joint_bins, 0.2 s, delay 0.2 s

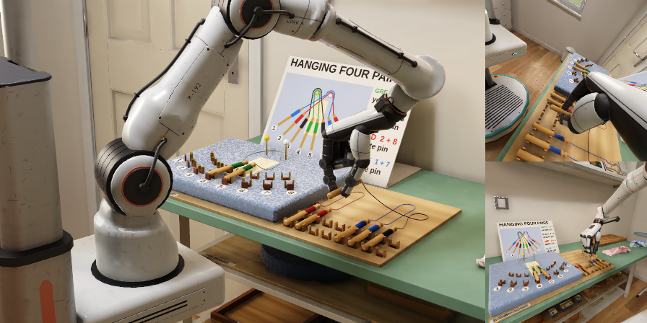R joints 16 31 87 -6 108 -156, 543 -45 112, -17 -2 -98, -18 98 1, 0, tips 22 53 176, 23 82 177, 10 64 89, -14 60 80, -31 59 72. Torso joints 453. Camera -602 -1125 713, 60 73 -33, 78 -63 0

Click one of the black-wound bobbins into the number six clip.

126 128 138 136 115 130 0 128 128 128 128 128 128 128 128 128 128 128 128 128 128 128 128
